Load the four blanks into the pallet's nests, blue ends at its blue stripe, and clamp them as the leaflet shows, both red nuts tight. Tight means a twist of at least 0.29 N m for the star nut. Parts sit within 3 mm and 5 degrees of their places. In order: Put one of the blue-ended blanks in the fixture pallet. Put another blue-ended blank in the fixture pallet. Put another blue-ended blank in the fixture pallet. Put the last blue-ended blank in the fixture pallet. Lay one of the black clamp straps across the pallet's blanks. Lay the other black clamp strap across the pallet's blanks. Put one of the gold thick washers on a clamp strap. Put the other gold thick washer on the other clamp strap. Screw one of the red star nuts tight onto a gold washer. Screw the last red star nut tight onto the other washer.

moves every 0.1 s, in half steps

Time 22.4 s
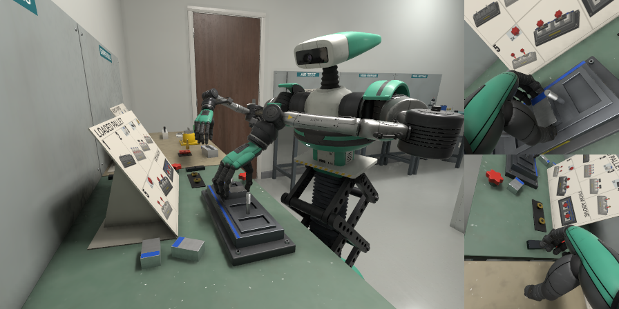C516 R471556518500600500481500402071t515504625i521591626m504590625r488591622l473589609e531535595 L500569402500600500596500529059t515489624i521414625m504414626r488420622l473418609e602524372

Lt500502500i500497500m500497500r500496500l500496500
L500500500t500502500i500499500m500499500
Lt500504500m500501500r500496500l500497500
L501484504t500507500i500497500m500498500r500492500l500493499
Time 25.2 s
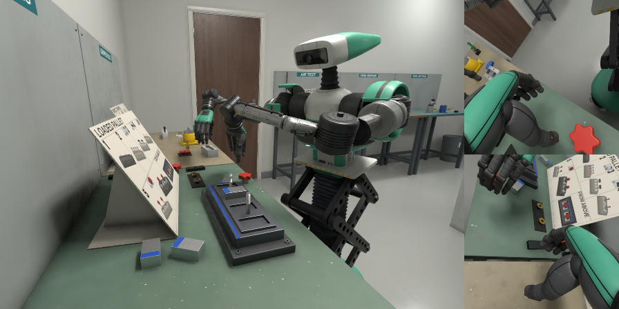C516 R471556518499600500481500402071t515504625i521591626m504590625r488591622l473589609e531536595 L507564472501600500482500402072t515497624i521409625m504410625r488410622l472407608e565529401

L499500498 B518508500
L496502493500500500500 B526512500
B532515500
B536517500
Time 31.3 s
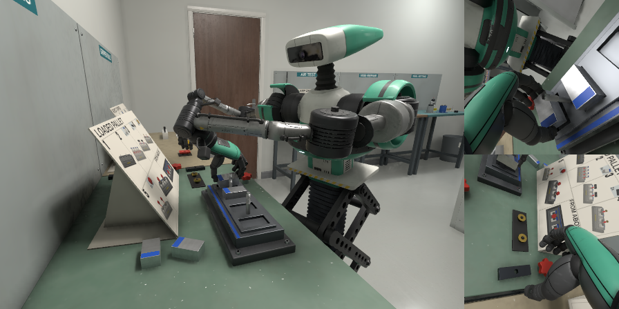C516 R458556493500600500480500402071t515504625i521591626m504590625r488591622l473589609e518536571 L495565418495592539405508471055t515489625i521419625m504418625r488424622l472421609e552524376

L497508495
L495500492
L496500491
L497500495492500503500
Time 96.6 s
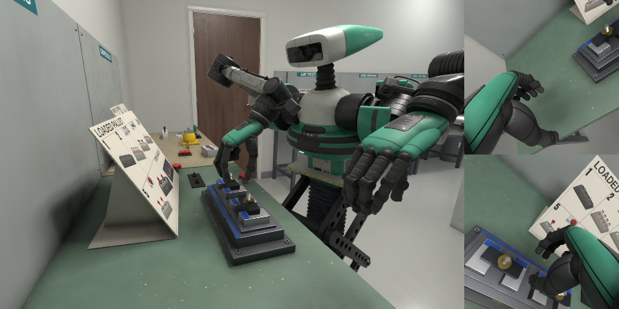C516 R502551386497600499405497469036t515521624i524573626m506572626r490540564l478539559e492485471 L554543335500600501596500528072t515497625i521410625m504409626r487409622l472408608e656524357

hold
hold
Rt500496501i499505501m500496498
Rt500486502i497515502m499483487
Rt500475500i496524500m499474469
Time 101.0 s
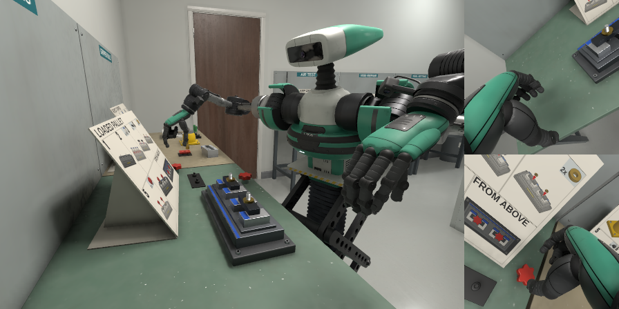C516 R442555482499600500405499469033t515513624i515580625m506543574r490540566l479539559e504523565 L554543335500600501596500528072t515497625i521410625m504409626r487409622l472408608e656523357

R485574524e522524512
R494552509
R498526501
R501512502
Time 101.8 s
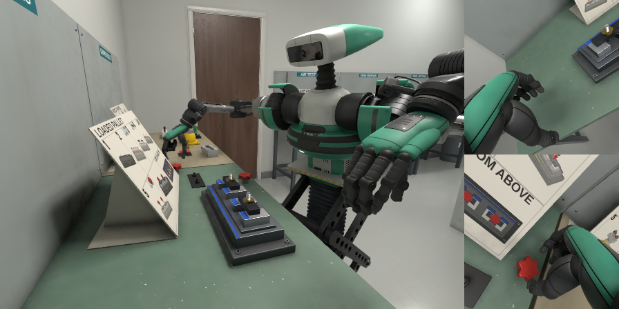C516 R440567486499600500405499469033t515513624i515580625m506543574r490540566l479539559e507526567 L554543335500600501596500528072t515497625i521410625m504409626r487409622l472408608e656523357

R500518500
R502536499
R502542499
R500536500
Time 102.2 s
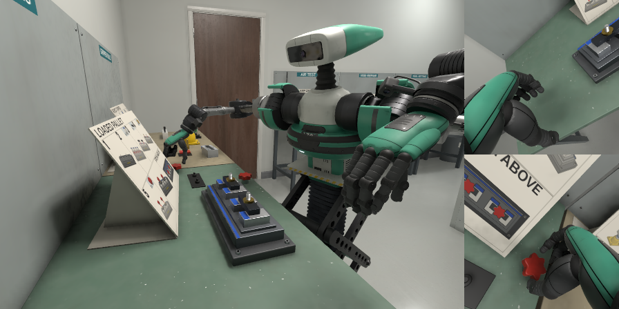C516 R440573485499600500405499469033t515513624i515580625m506543574r490540566l479539559e507526567 L554543335500600501596500528072t515497625i521410625m504409626r487409622l472408608e656523357

R500524500
R500516500t500503500i500497500
Rt500509500i500492500
Rt500512500i500488500
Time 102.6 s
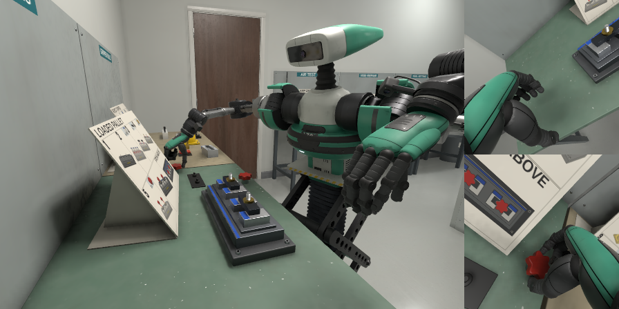C516 R439576485499600500405499469026t515518625i515575626m506543574r490540566l479539559e507526567 L554543335500600501596500528072t515497625i521410625m504409626r487409622l472408608e656523357

Rt500502500i500498500
Rt501510498i501490498m500500498r500500498l500500499
Rt502520494i503480494m500500497r500500497l500500497
R500496500t502528491i503473491m500500497
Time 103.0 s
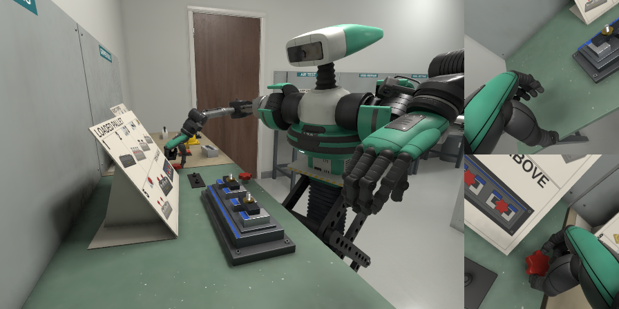C516 R439576485499600500405499469019t515523624i516571625m506543572r490540564l479540557e507526567 L554543335500600501596500528072t515497625i521410625m504409626r487409622l472408608e656523357

R501470502t502526492m500500497r500500497
R503436498t501519496i502480495m500500497r500500497l501501498
R510406486t501510498i502488498m500500497l501501498
R520392468t501512497i503486497m500500497r500500497l501501498
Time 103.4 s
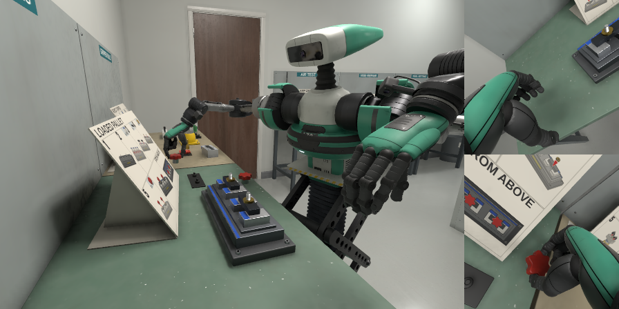C516 R441562484499600500405499469019t515523624i515571625m506543568r490540561l479540555e507525566 L554543335500600500596500528072t515497625i521410625m504409626r487409622l472408608e656523357

R536404438t501516496i502484496m500500497l500500498
R553424408t501519496i502481495m500500497r500501497l500500498
R564446389t502522495i503478494m500500497l500500498
R568460384t502524493i504475492r500501498l500501498e434426424
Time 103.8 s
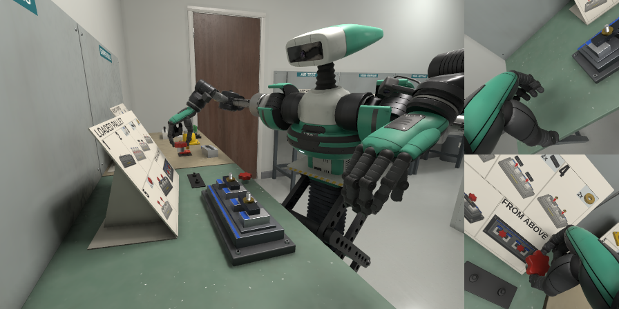C516 R452548465499600500405499469019t515523624i516571625m506543565r490541558l479541552e495515558 L554543335500600500596500528072t515497625i521410625m504409626r487409622l472408608e656523357

R570470383t502527492i504473491m500501498r500501498e439418413
R568474384500496500500e448416402
R567480387499480498500m500501499r500501499
R565482391499458498500r499502499
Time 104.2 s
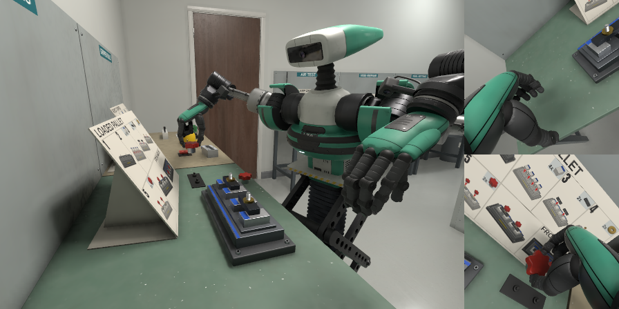C516 R466543441499600500408499460019t515523624i515570625m506545563r490542556l478541551e484499539 L554543335500600501596500528072t515497625i521410625m504409626r487409622l472408608e656523357

R560488401495438496500
R554490410492426495500
R547492419490420492500e490502473
R544494421491418489500e488504470
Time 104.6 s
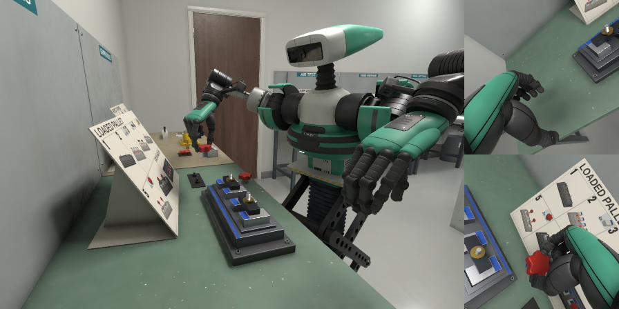C516 R478542422504600498440501420019t515523624i515570625m506545563r490543556l478541551e481497529 L554543335500600500596500528072t515497625i521410625m504409626r487409622l472408608e656523357

R541496423491416487500e484510460
R540496422491416487500
R538498423493416485500
R538500423495418484500
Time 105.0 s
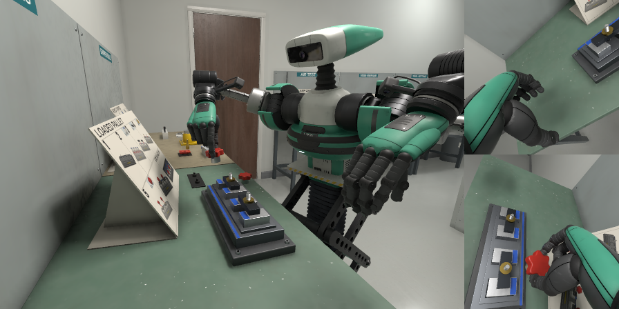C516 R487541406515599501496502400019t515523624i515570625m506545563r490543556l478541551e477499516 L554543335500600500596500528072t515497625i521410625m504409626r487409622l472408608e656523357

R541502421497418485500
R544502417500418486500e498532361
R548506412501420487500e517526346
R551510410502424492500
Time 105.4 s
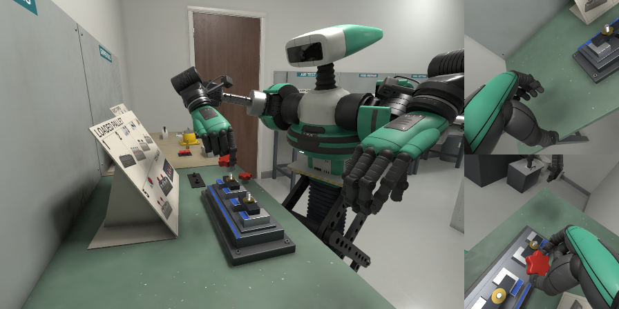C516 R497542389520597513552501414019t515523624i515570625m506545563r490543556l478541551e477506489 L554543335500600500596500528072t515497625i521410625m504409626r487409622l472408608e656523357

R553516413499438496500
R549520421499454498500
R534524442500476500500
R520524465
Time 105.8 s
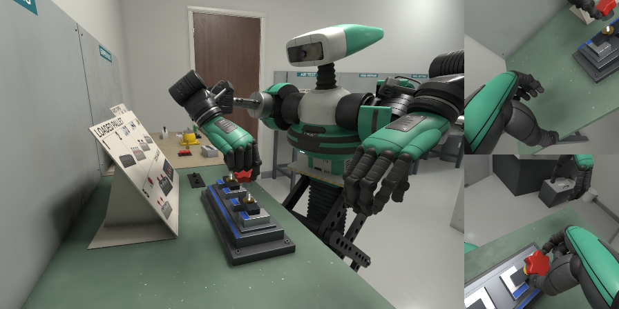C516 R505547375517596520574500432019t515523624i515570625m506545563r490543556l478541551e488511462 L555543335500600501596500528072t515497625i521410625m504409626r487409622l472408608e656523357

R507518486498500501500
hold
hold
hold
hold
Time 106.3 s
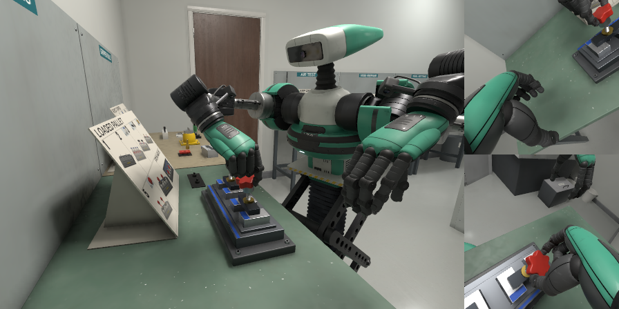C516 R506548374517597519574500432019t515523624i515570625m506545563r490543556l478541551e489512460 L554543335500600501596500528072t515497625i521410625m504409626r487409622l472408608e656523357

R499504498
R497508499501502502500
R498510501
R499508503
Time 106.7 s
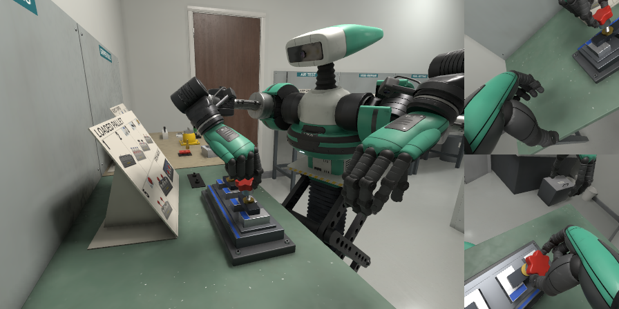C516 R506550374517597519573501432019t515523624i515570625m506545563r490543556l478541551e489512460 L554543335500600501596500528072t515497625i521410625m504409626r487409622l472408608e656523357

R501506502
R502502503
R503500505
R503500505
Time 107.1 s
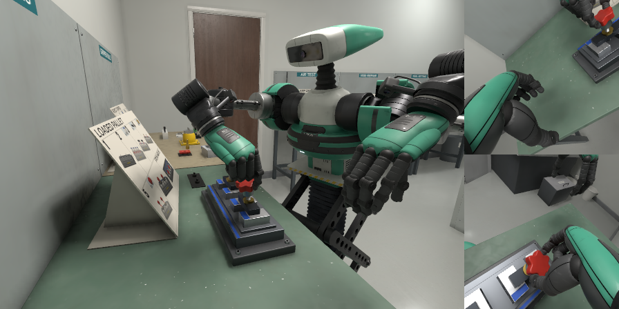C516 R506551374516597519573501432019t515523624i515570625m506545563r490543556l478541551e489513461 L554543335500600501596500528072t515497625i521410625m504409626r487409622l472408608e656523357

R505500504495502503500e489490517
R507498507484500513500
R509498511476500522500
R509498511473500525500
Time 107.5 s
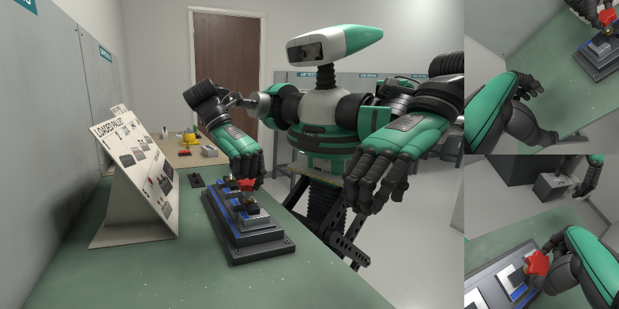C516 R507551375506600508573501431019t514523624i515570625m506545563r490543556l478541551e485510467 L554543335500600501596500528072t515497625i521410625m504409626r487409622l472408608e656523357

R508502509477500520500
R503506505488500510500t504527491
R500508500497502502500
R499508498500510500500
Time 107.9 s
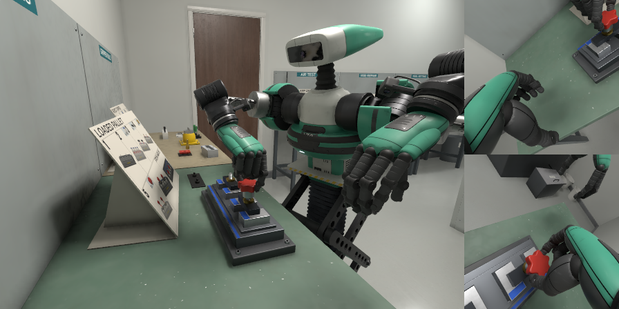C516 R507552376499600500572500430019t516524624i515570625m506545563r490543556l478541551e482510473 L554543335500600501596500528072t515497625i521410625m504409626r487409622l472408608e656523357

R500504500500516500500
R501500502500518500500
R500500500500520500500e497482514
R502500499500520500500
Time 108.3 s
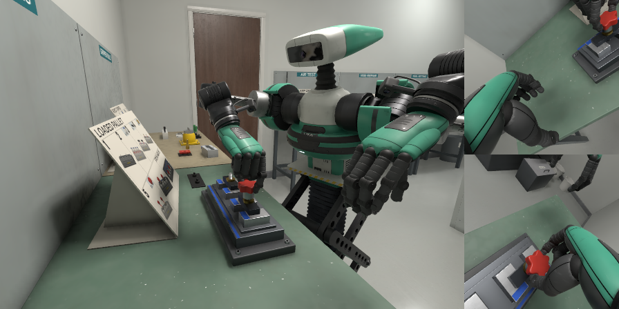C516 R507553376499600500562500421019t515523624i515570625m506545563r490543556l478541551e481508475 L554543335500600501596500528072t515497625i521410625m504409626r487409622l472408608e656523357

R500500500500520500500
R500502500500520500500
R500502500500520500500
R500502500500520500500
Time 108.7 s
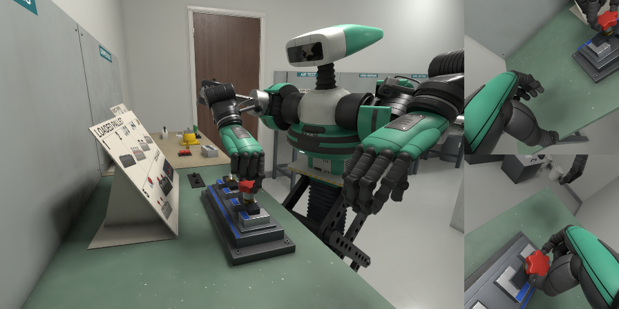C516 R507553376499600499550500413019t515523624i515570625m506545563r490543556l478541551e480505478 L554543335500600501596500528072t515497625i521410625m504409626r487409622l472408608e656523357

R500500500500520500500
R500496500500522500500
R500492500500520500500
R500492500500512500500
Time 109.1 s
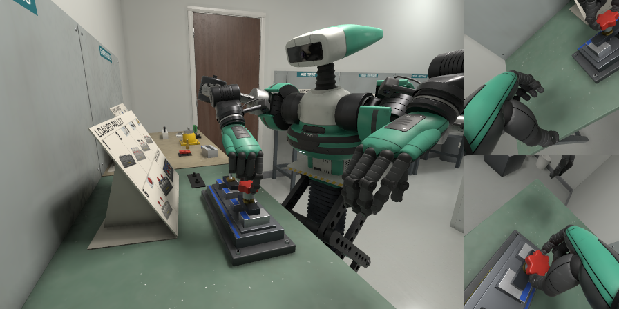C516 R507553376499600500537500407019t515523624i515570625m506545563r490543556l478541551e480502479 L554543335500600501596500528072t515497625i521410625m504409626r487409622l472408608e656523357

hold
hold
R501494504t502523493i503478493
R498496508t501510498i501490498
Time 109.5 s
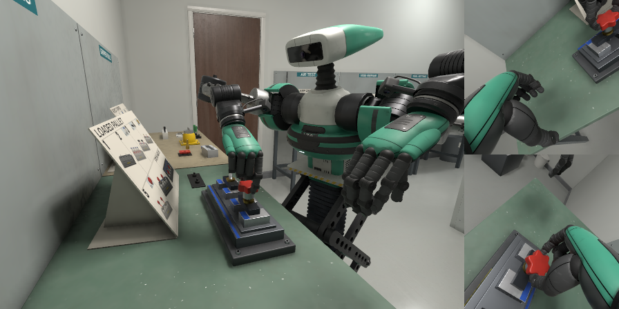C516 R507553376499600499537500407019t515524624i515571625m506545563r490543556l478541551e480501480 L554543335500600501596500528072t515497625i521410625m504409626r487409622l472408608e656523357

R496496512t500499500i500499500
R494496513501500502500t500498500i500500499
R487496516t500497500i500499499
R477498515t500496500i500498499
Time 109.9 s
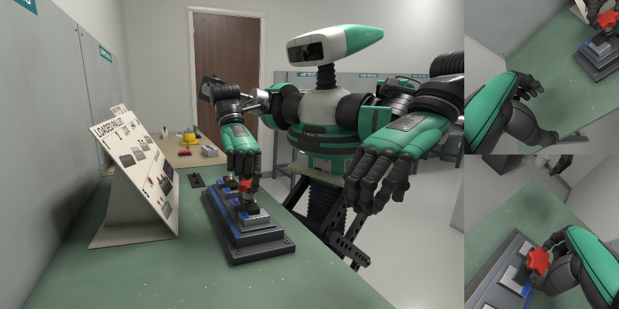C516 R506552378499600500537500407025t515522624i515580625m506545563r490543556l478541551e480501482 L555543335500600501596500528072t515497625i521410625m504409626r487409622l472408608e656523357

R468498514t500494500i500497500m500500501r500500501e495498515
R464500514500500500500t500492500i500498500m500499505r500499502l500499504
R468500521m500500506r500498506l500499503
R475502528m500500506r500499504l501498506
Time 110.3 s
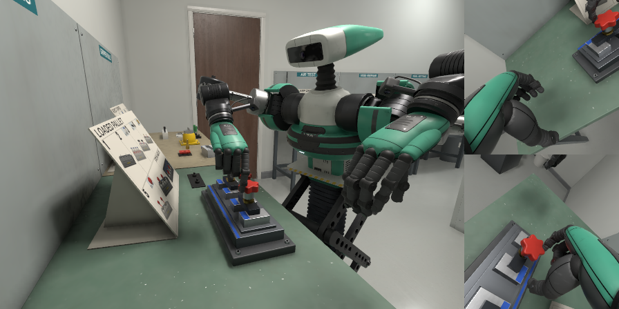C516 R499552380498600499537500407035t515514624i514585625m506544568r490541560l478540554e479502485 L554543335500600501596500528072t515497625i521410625m504409626r487409622l472408608e656524357

R487502535500498500500i501494500m500500506r501497504l501499504
R498502537502496499500t500500501i501493500m500499505r500498504l501499504
R510502534i502492500
R520502530503496501500t500501500m500500502r500500502
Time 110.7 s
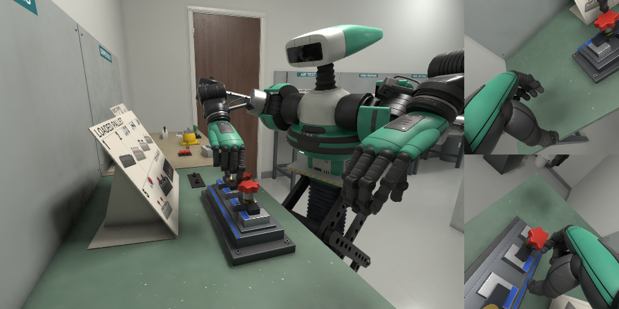C516 R499552387499600499538500407032t515514625i514579625m506543573r490539564l479539559e477502491 L554543335500600501596500528072t515497625i521410625m504409626r487409622l472408608e656524357

R527502523501496502500r500501501l500500501
R533502517500496500500i501500500r500501501
R535502506502494499500i501502500r500501501
R534502494i501504500e505492485
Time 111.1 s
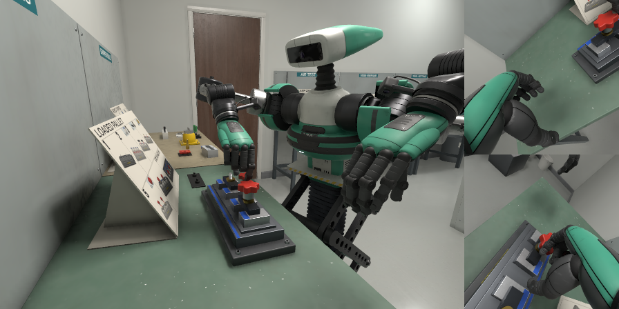C516 R505552390499600499541500409029t515515624i516574625m506544574r490540565l479539560e477502493 L554543335500600500596500528072t515497625i521410625m504409626r487409622l472408608e656524357

R530502483500496500500i501506500r500500501e507488478
R524502478500496500500i500507500
R515502471500494500500i499508500
R504502466i499508500
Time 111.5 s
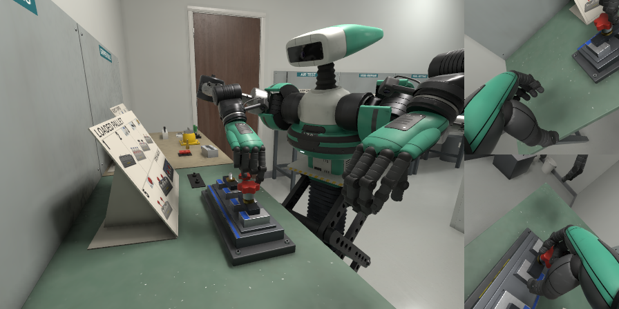C516 R510552385499600499544500410031t515515624i517578625m506544574r490540566l479539560e478501488 L555543335500600500596500528072t515497625i521410625m504409626r487409622l472408608e656523357

R489502464500496500500i498508500
R478500466500496500500i498507500
R469500475500496500500
R466500484500496500500i498502500
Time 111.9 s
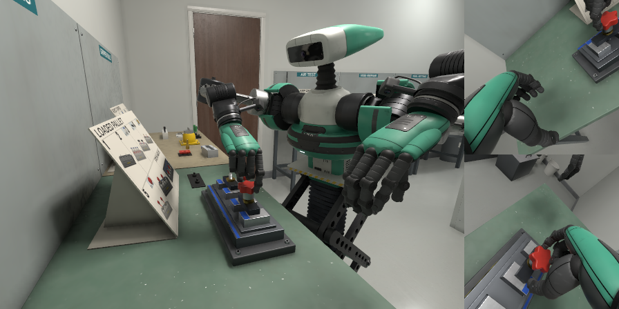C516 R506552379499600500547500412035t515515624i516587625m506544574r490540566l479539560e479503482 L555543335500600501596500528072t515497625i521410625m504409626r487409622l472408608e656523357

R462500493500496500500i498498500
R463500502498496501500i498496500
R465500513499496503500i499494500
R471500521501494502500i499493501
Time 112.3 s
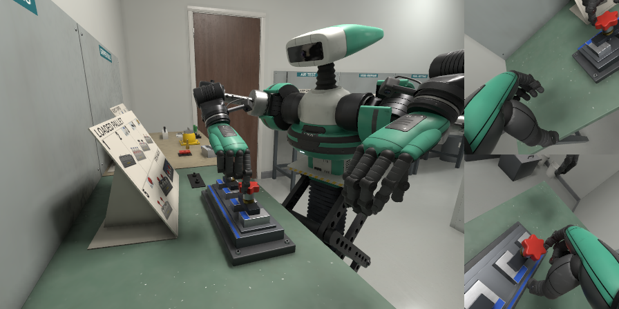C516 R499552380498600499550500413036t515514624i513588625m506544574r490540566l479539560e478506482 L555543335500600501596500528072t515497625i521410625m504409626r487409622l472408608e656523357

R480500528500494500500i500491501e493502522
R490500533500494500500i502490501e492496529
R502500537500494500500i503490500
R515500533502492499500i503491500
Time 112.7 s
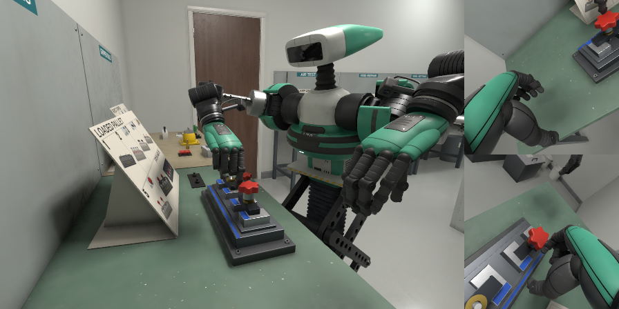C516 R497552386499600499553500415032t515514624i514579626m506544574r490540566l479539560e477506488 L554543335500600501596500528072t515497625i521410625m504409626r487409622l472408608e656523357

R525500527502492499500
R531502518503492501500
R533502510501492502500i501501500
R532500498500492500500i501504500
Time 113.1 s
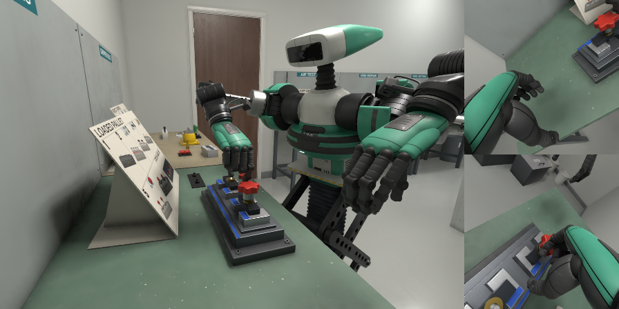C516 R503553389498600499558500418028t515515624i516573625m506544574r490540566l479539560e476506490 L554543335500600501596500528072t515497625i521410625m504409626r487409622l472408608e656523357

R529500486500492500500i501506500
R525500476500494500500i500508500
R516502470500494500500i499509500
R507502467500494500500i499510500
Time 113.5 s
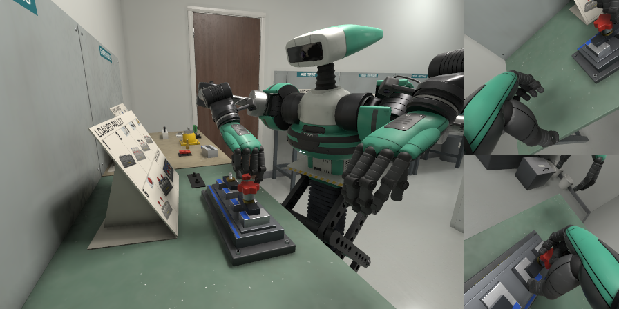C516 R508553385499600499562500421030t515515624i517577625m506544574r490540566l479539560e477507485 L555543335500600500596500528072t515497625i521410625m504409626r487409622l472408608e656523357

R493500464500494500500i498510500
R482500464500494500500i498507500e512502464
R471500471500494500500i497504500
R469498477498494501500
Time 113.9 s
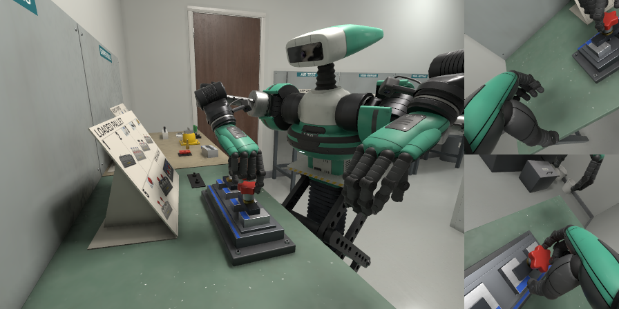C516 R505553378499600500566501425036t515515624i515587625m506544574r490540566l479539560e480508478 L555543335500600501596500528072t515497625i521410625m504409626r487409622l472408608e656523357

R478498488i498498500
R490500495i499496500
Ri499494500
Ri500493500
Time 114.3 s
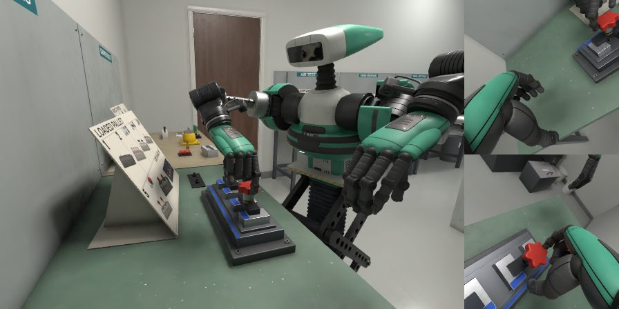C516 R503553377499600499567500425036t515514624i514587625m506544574r490540566l479539560e480509476 L555543335500600501596500528072t515497625i521410625m504409626r487409622l472408608e656523357

Ri500492500
R488500503500498500500i501491500
R473500503500496500500i501491500
R466500510500494500500i501490500
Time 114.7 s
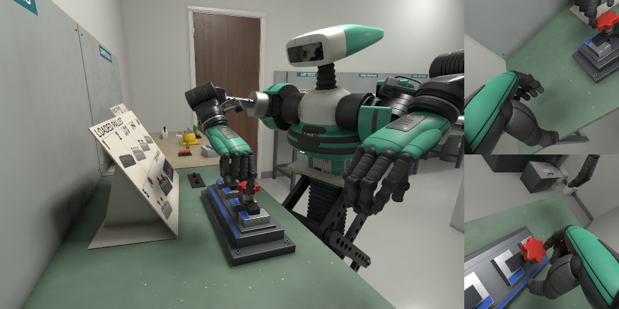C516 R500553377499600499568500427035t515514624i514584625m506544574r490540566l479539560e480510476 L555543335500600501596500528072t515497625i521410625m504409626r487409622l472408608e656523357

R469500518500494500500i501489500
R476500525503494501500i502490500
R487500532503492501500i503490500
R499500534500492500500
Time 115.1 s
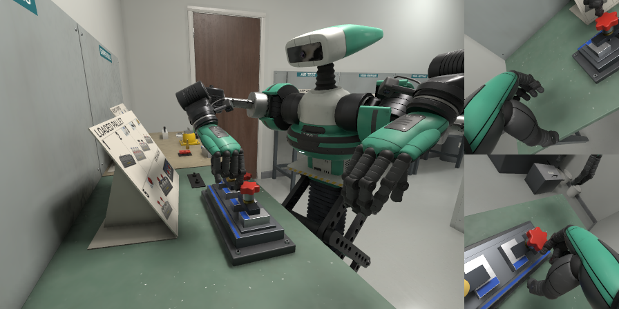C516 R495553382499600500571501430030t515515624i515576625m506544574r490540566l479539560e479511479 L554543335500600501596500528072t515497625i521410625m504409626r487409622l472408608e656523357

R507500533500492500500e491496527
R517500530500492500500i501500500e494490523
R526498521500492500500i501503500e495494515
R530500514502494499500i501505500
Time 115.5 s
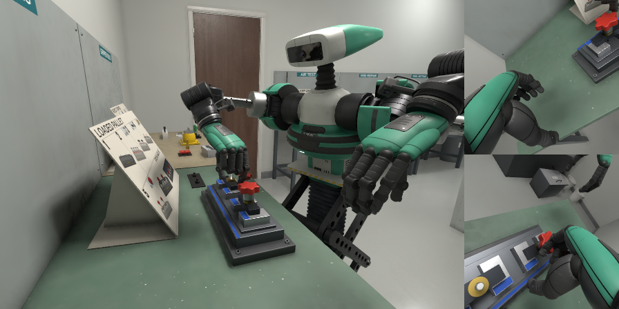C516 R499553387499600499575500433028t515515624i516573625m506544574r490540566l479539560e477510484 L554543335500600501596500528072t515497625i521410625m504409626r487409622l472408608e656523357

R533500503503494501500i500507500
R531500492501494502500i500508500
R530500483500492500500i499509500
R521500474500494500500i499510501
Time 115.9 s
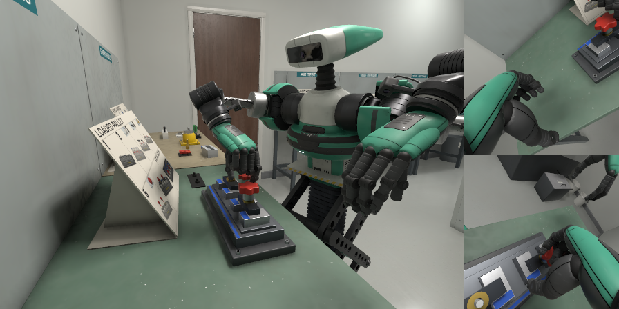C516 R505553386499600500578501437030t515515624i517576625m506544574r490540566l479539560e478510482 L554542335500600500596500528072t515497625i521410625m504409626r487409622l472408608e656524357

R514500467500494500500i498509501
R501500461500496500500i498508500
R491500461500496500500i498505500
R481500467498496501500i498503499
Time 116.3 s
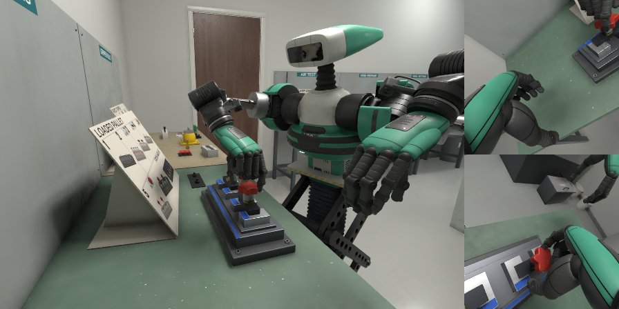C516 R505553379499600500580501440035t515515624i516585626m506544574r490540566l479539560e481511474 L555543335500600500596500528072t515497625i521410625m504409626r487409622l472408608e656524357

R474500474498496501500i498500500
R467500483500496500500i498498500
R466500491500496500500i498495500e509498485
R465500501498496501500i499493500
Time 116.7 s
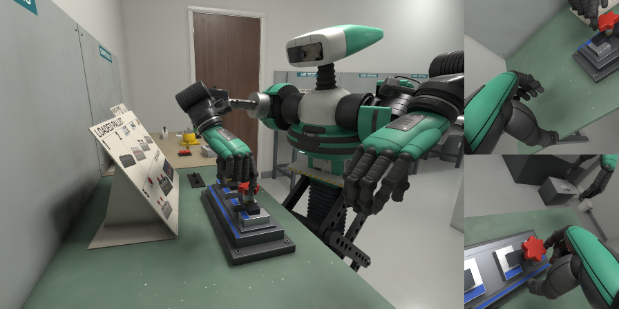C516 R499553376499600500582501443036t515514624i513588625m506544574r490540566l479539560e483512469 L555543335500600501596500528072t515497625i521410625m504409626r487409622l472408608e656524357

R468500514498496501500i500492500
R475500524500496500500i501491500
R484500530i502490500
R496500534500496500500i503490500
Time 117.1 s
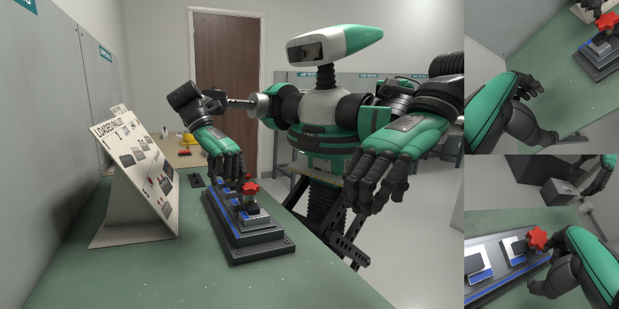C516 R494553380499600499583501445033t515514624i513581625m506544574r490540566l479539560e482512472 L554543335500600501596500528072t515497625i521410625m504409626r487409622l472408608e656523357

R507500536500496500500
R516500532
R525502527502496499500
R530502516502496499500i501502501e495492515
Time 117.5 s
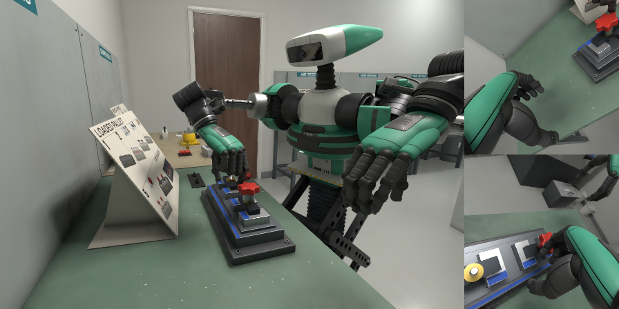C516 R497553386499600499585500447029t515514624i515574625m506544574r490540566l479539560e479513478 L554543335500600501596500528072t515497625i521410625m504409626r487409622l472408608e656523357

R533500507500496500500i501504501e498492508
R531500496501496502500i501506501
R530500488i500508500
R525500476i500509500
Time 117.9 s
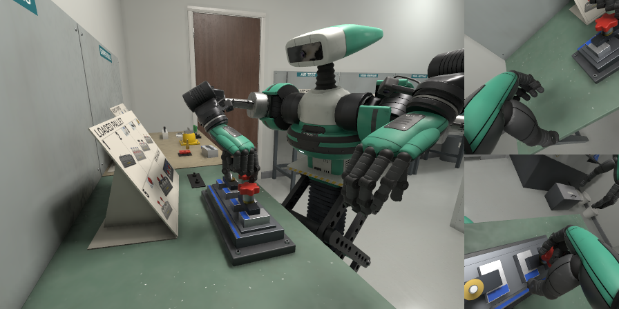C516 R503553385499600500586501449030t515515624i517575625m506544574r490540566l479539560e479512478 L554543335500600500596500528072t515497625i521410625m504409626r487409622l472408608e656523357

R518500469i499509500
R507500467i498509500
R499500469
R495500477i498503500
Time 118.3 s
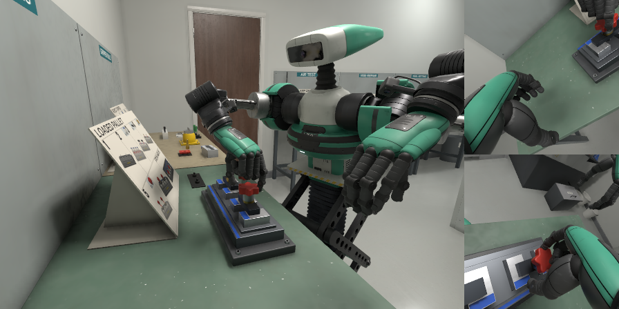C516 R505554379499600500586501449034t515515624i516584626m506544574r490540566l479539560e482512472 L555543335500600500596500528072t515497625i521410625m504409626r487409622l472408608e656523357

R495500484t500502500i498503500
R501500487t500505500i499501500
R510498489500500500500i499501500
R513498491t500504500
